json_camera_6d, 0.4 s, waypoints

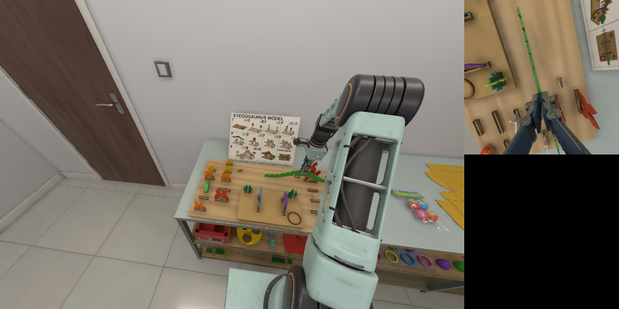R 366 82 792, 0 72 69, 14 -69 71, 3. Base. Camera 735, 0 -73 -68
{"arm": {"position": [0.366, 0.082, 0.792], "rotation": [-0.990, -0.097, 0.105, 0.143, -0.688, 0.711], "gripper": 0.003}, "base": [0.000, 0.000, 0.000]}

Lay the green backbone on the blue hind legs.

{"arm": {"position": [0.269, 0.074, 0.696], "rotation": [-0.990, -0.097, 0.105, 0.143, -0.680, 0.719], "gripper": 0.000}, "base": [0.000, 0.000, 0.000]}
